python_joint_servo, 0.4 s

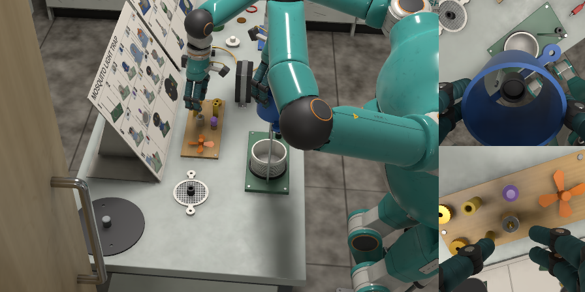R joints 114 51 -84 77 100 -81 -24, 595 -125 90, 2 5 -100, 26 97 5, 33, tips 0 -26 146, 12 24 146, -12 24 146. L joints 131 54 -66 107 -62 102 -44, 399 57 287, 0 0 -100, -65 -76 0, 80, tips 0 52 146, 12 -45 147, -12 -46 147. Torso joints 405. Base. Camera 444 1130 1140, 5 -72 -69, -100 -8 1
right.servo_j([1.985, 0.887, -1.468, 1.353, 1.750, -1.422, -0.427])
right.gripper.move(0.033)
right.move_thumb(0.000, -0.026, 0.146)
right.move_index(0.012, 0.024, 0.146)
right.move_middle(-0.012, 0.024, 0.146)
left.servo_j([2.284, 0.949, -1.152, 1.860, -1.091, 1.781, -0.768])
left.gripper.move(0.080)
left.move_thumb(0.000, 0.052, 0.146)
left.move_index(0.012, -0.045, 0.147)
left.move_middle(-0.012, -0.046, 0.147)
torso.move(0.405)
base.move(0.000, 0.000, 0.000)

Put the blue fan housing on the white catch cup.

right.servo_j([1.985, 0.888, -1.468, 1.354, 1.750, -1.421, -0.427])
right.move_thumb(0.000, -0.026, 0.145)
right.move_index(0.012, 0.025, 0.146)
right.move_middle(-0.012, 0.025, 0.146)
left.servo_j([2.303, 0.853, -1.165, 1.792, -1.109, 1.770, -0.823])
left.gripper.move(0.066)
left.move_thumb(0.000, 0.037, 0.145)
left.move_index(0.012, -0.032, 0.146)
left.move_middle(-0.012, -0.033, 0.145)
